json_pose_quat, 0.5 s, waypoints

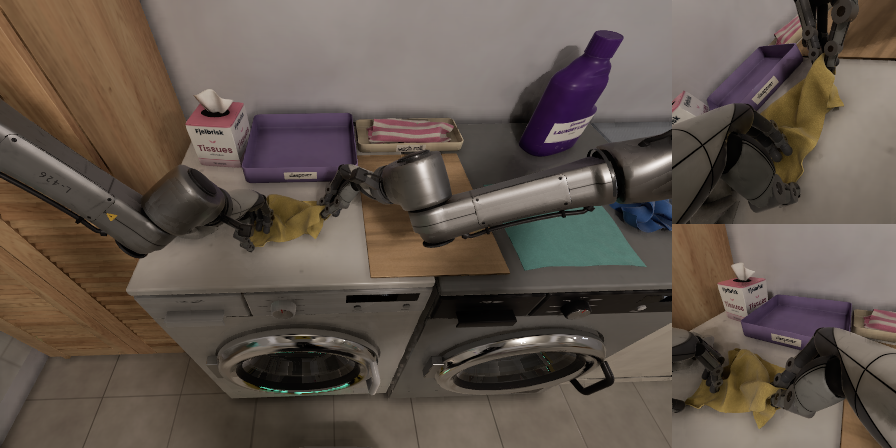R 595 20 68, -9 58 -81, 99 15 0, 0, tips 17 42 135, 26 53 135, 6 53 136, -11 51 132. L 556 164 25, -1 0 -100, -95 30 1, 36, tips 14 -25 134, 25 -76 135, 6 -77 135, -11 -78 131. Base. Head 0 49. Camera 134 0 551, 66 0 -75, 0 -100 0
{"right": {"position": [0.595, 0.020, 0.068], "rotation": [0.232, -0.619, -0.723, -0.200], "gripper": 0.000, "thumb": [0.017, 0.042, 0.135], "index": [0.026, 0.053, 0.135], "middle": [0.006, 0.053, 0.136], "ring": [-0.011, 0.051, 0.132]}, "left": {"position": [0.556, 0.164, 0.025], "rotation": [0.003, 0.590, -0.808, -0.001], "gripper": 0.036, "thumb": [0.014, -0.025, 0.134], "index": [0.025, -0.076, 0.135], "middle": [0.006, -0.077, 0.135], "ring": [-0.011, -0.078, 0.131]}, "base": [0.000, 0.000, 0.000], "head": [0.000, 0.851]}

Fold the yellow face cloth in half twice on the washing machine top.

{"right": {"thumb": [0.021, 0.075, 0.121], "index": [0.021, 0.036, 0.127], "middle": [0.006, 0.043, 0.131], "ring": [-0.011, 0.052, 0.132]}, "left": {"position": [0.556, 0.164, 0.019], "rotation": [0.001, 0.592, -0.806, -0.001], "middle": [0.006, -0.078, 0.135]}}
